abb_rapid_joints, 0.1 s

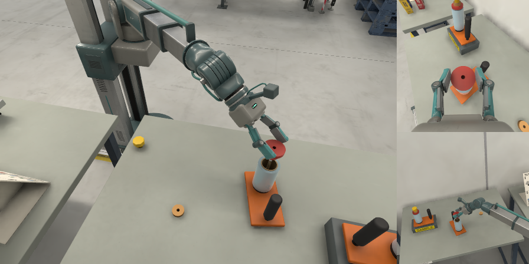R joints 49 97 139 150 25 -48 149, 699 -648 197, 73 -37 -58, -45 -89 0, 52. Torso joints 599. Camera 603 -1052 644, -16 66 -73, 97 22 0
MoveAbsJ [49.4,96.9,139.0,150.0,25.0,-47.5,148.8], vmax, fine, tool0;
g_MoveTo 52.2;
Set_torso [599.5];

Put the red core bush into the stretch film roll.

MoveAbsJ [49.3,96.2,139.2,150.1,25.3,-46.8,148.4], vmax, fine, tool0;
g_MoveTo 44.5;
